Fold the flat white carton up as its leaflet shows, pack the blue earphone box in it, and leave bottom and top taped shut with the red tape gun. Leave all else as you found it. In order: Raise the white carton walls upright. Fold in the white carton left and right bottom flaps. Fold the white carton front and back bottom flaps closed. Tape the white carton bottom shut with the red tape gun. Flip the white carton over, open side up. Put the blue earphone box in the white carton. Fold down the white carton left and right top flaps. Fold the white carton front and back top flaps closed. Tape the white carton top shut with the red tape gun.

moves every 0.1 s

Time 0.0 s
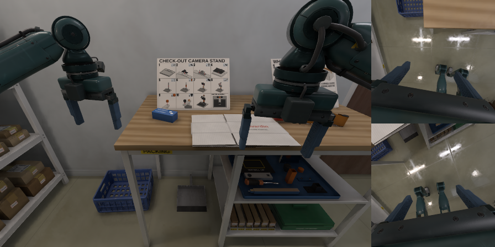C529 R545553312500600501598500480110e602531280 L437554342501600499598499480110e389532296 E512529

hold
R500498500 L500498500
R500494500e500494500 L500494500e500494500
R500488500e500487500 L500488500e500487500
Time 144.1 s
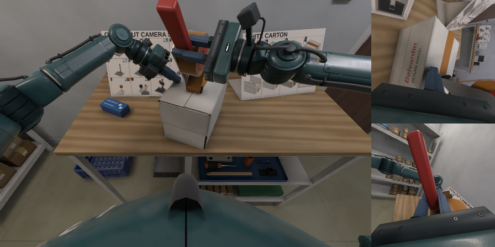C549 R493536341408500538531439573022e612534288 L492579370575565506564428473000e411554304 E500548

R491505480502500499500
R492505480501499499500
R492505480501499499500
R492505481501500499500
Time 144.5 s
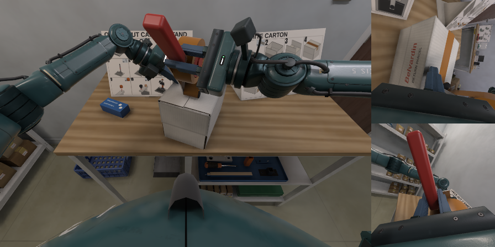C549 R489537332408500538529434569022e611530288 L492579370575565506564428473000e411554304 E500548

R492505482501500499500
R492505483501500499500e494489504
R492505484501500499500
R493504486501499499500
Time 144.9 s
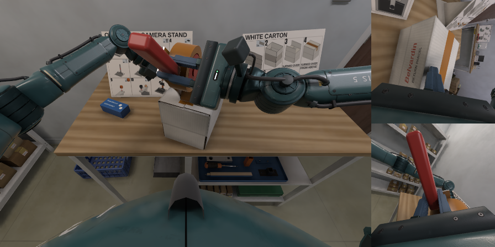C549 R485539323408500539527429565022e609527289 L492580370575565506564428473000e411554304 E500548

R494503487501499499500
R495503488
R495503489500500500500
R495503491501500499500
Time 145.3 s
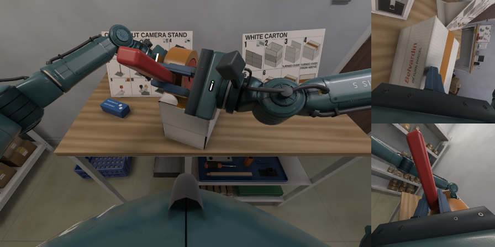C549 R483540318408500538526426562022e607525291 L492580370575565506564428473000e411554304 E500548

R496503491
R497502493500500500500
R498501496
hold
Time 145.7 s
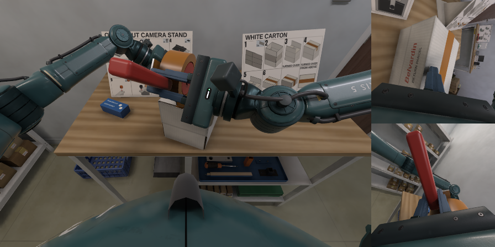C549 R482541315408500538525424561022e605524292 L492580370575565505564428473000e411554304 E500548

hold
hold
R499501498
R497503496500500500500
R497504495e495497503
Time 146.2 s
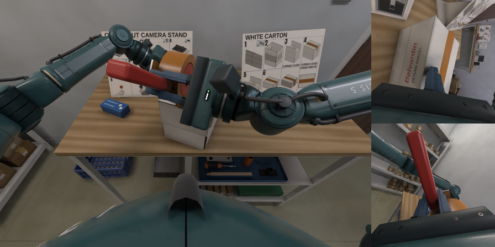C549 R481542313408500538525424560022e605523293 L492580370575565505564428473000e411554304 E500548

R497504495
R497505494499499500500
R497506494
R497506495
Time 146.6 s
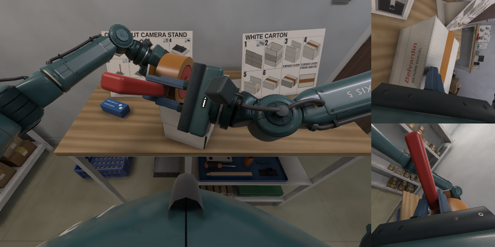C549 R480543311407500538524422558023e603523294 L492580370575565506564428473000e411554304 E500548

R498507497498500500500
R498508498
R499510500
R500510501
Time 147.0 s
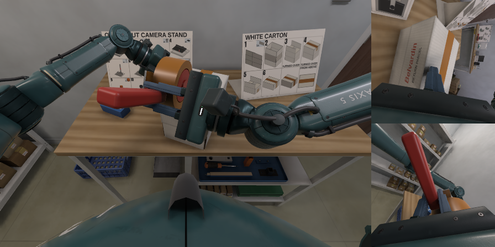C549 R479545309407500537523421557024e601524296 L492580370575565506564428473000e411554304 E500548

R501510503
R501511504
R500510502
R500509502
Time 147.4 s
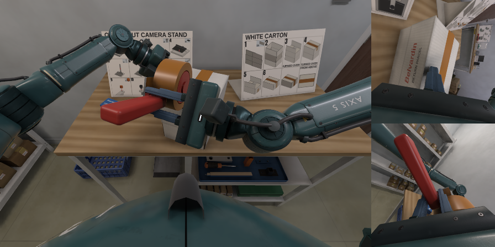C549 R479548309407500538523421557026e601527296 L492580370575565506564428473000e411554304 E500548

R500509503
R501510502
R501511501e499508501
R501511502
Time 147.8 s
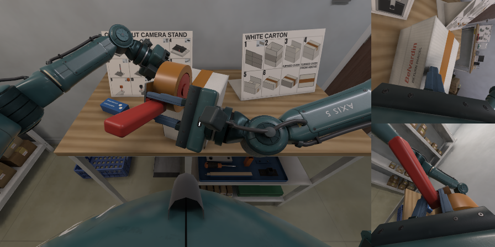C549 R479552309407500538523421557028e601530297 L492580370575565506564428473000e411554304 E500548

R500510502
R500510502
R500511502
R501512502
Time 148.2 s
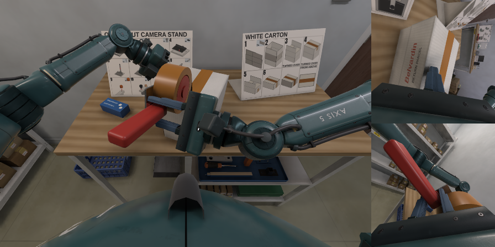C549 R479555310407500538523420556031e601533298 L492579370575565506564428473000e411554304 E500548

R501512501
hold
R500505502
hold
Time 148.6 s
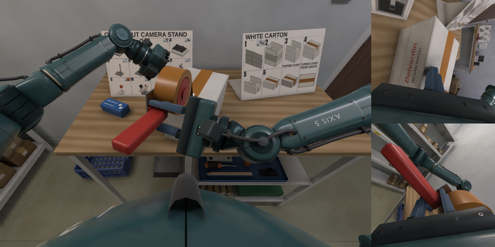C549 R479557309407500538523420556032e601535298 L492579370575565506564428473000e411554304 E500548

hold
R501499501
R500494501
R500491501
R500489501498500501500e500490499
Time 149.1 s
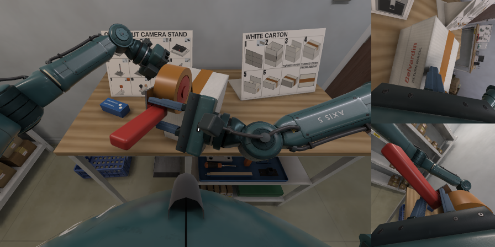C549 R479555310407501538523422558032e601533297 L492579370575565505564428473000e411554304 E500548

R500489501
R500491501
R500491501
R501491502
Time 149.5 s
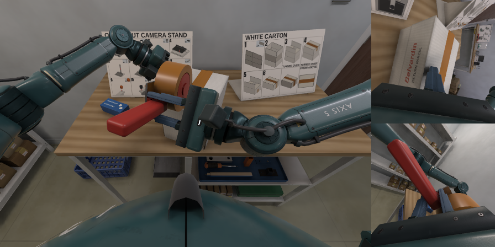C549 R479551310407500538524422559028e601530297 L492580370575565505564428473000e411554304 E500548

R501491502498500501500
R501491501
R501491501
R501491503
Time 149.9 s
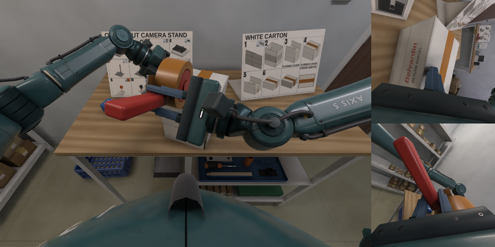C549 R479547311407500538524423559026e602527295 L492580370575565505564428473000e411554304 E500548

R501492504
R501493504498500501500e501493497
R501493504
R502494504
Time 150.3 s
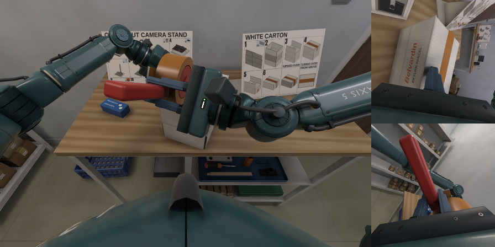C549 R480544312407500538524424560024e603524294 L492580370575565505564428473000e411554304 E500548

R502495504
R501497503
R501497503498500501500
R502497504
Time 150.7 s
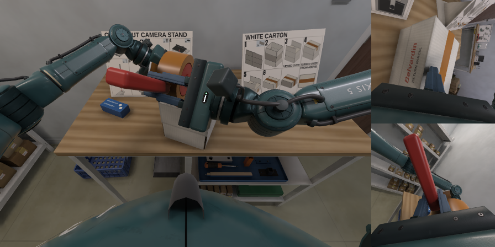C549 R481542313407500538525425561023e604523293 L492580370575565505564428473000e411554304 E500548

R502498504
R502499503
hold
R500500502
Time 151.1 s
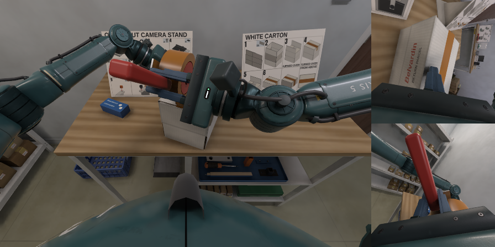C549 R481541314407500538525425561023e605523292 L492580370575565505564428473000e411554304 E500548

R500500501
hold
hold
R499500499
R499500497
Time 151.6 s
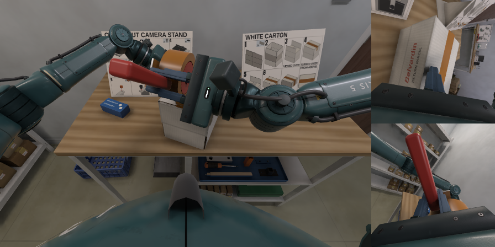C549 R481541315407500538525425561023e605523292 L492580370575565505564428473000e411554304 E500548

R498500495
R497500493
R496500492
R496501492
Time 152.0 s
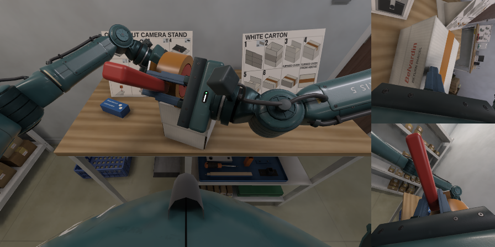C549 R480541311407500538525425561021e603522293 L492580370575565505564428473000e411554304 E500548

R496503493
R497503494
R498503495
R498502497
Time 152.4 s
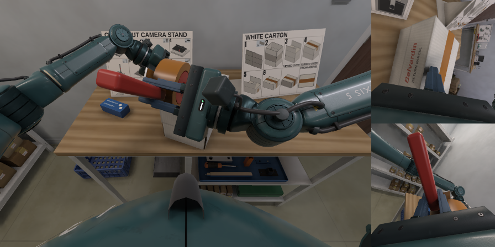C549 R479543309407500538525426562022e601523295 L492580370575565505564428473000e411554304 E500548

hold
hold
hold
R501500501
R501501502
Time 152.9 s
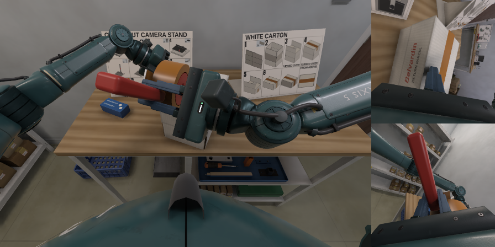C549 R479543308407500538525426562022e601523295 L492580370575565505564428473000e411554304 E500548

R502503503
R502505504502500499500e501502499
R502507504
R501507503501500500500
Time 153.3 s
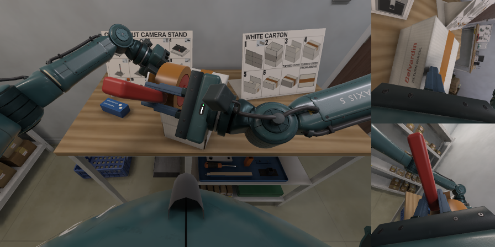C549 R479546310407500538525425562022e602525295 L492580370576565505564428473000e411554304 E500548

R501505503
R501502502
hold
hold
hold
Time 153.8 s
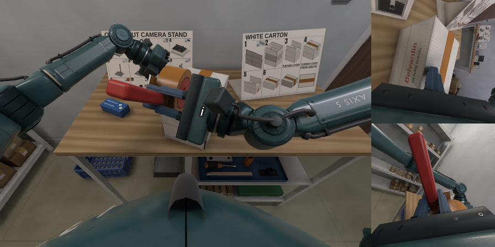C549 R480547310407500538525426562022e602527295 L492580370575565505564428473000e411554304 E500548

R500501501
R500503501503501499500
R500506501
R500508501503500499500
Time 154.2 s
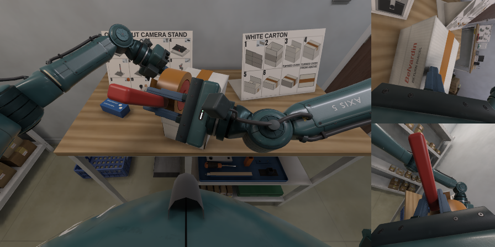C549 R479549310408500538526425561022e602528296 L492580370576565505564428473000e411554304 E500548

R500508501504500498500
R500508500e498502502
R500506500503500499500
R500503500
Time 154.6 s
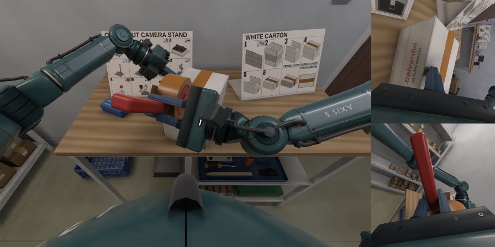C549 R479552310408500538525424560023e601531297 L492580370575565505564428473000e411554304 E500548

R500501501
hold
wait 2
R500501500
R500504500
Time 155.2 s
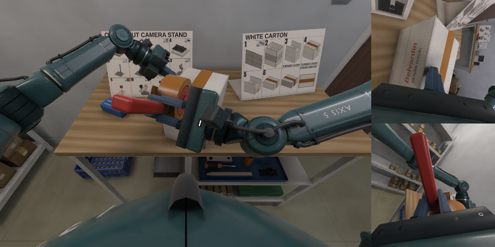C549 R479553310408500538525424560023e601532297 L492580370575565505564428473000e411554304 E500548

R500508500
R501510501
R500511501e499508501
R500509501500500500500
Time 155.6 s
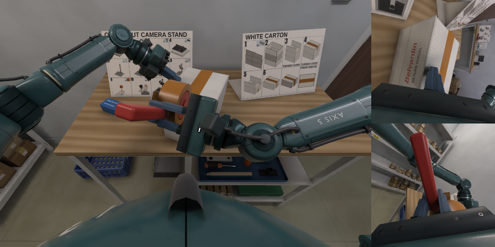C549 R479556310408500538525423559023e601535297 L492579370575565505564428473000e411554304 E500548

R501505502498500501500
R501500503497500501500
R502498504497500501500
R503496506496500502500
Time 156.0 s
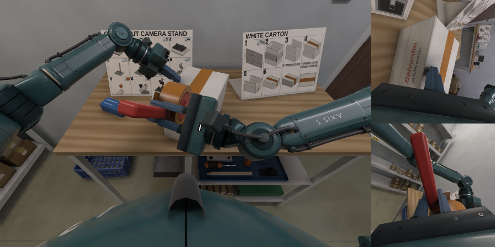C549 R480557311408500538526427563023e602536296 L492579370575565505564428473000e411553304 E500548

R503494508496500502500
R503493509497500502500e504495497
R502494506498500501500
R502495504
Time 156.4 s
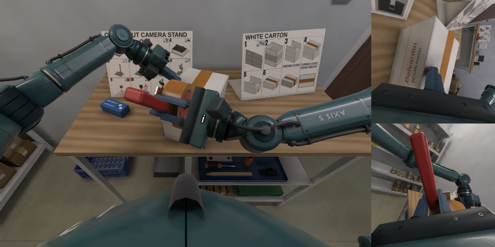C549 R481556314407500538528432568023e604536295 L492580370575565505564428473000e411554304 E500548

hold
R501498502501501500500
hold
hold
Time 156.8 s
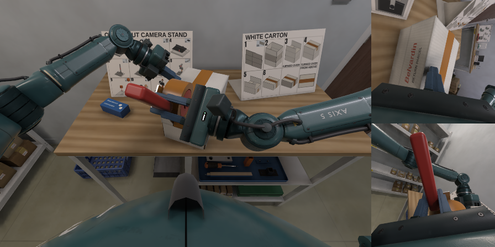C549 R481555315408500538528433569023e604536295 L492580370576565505564428473000e411554304 E500548

R501499503501500500500
R502497505499500500500
R504496509497500501500
R505496512496501502500
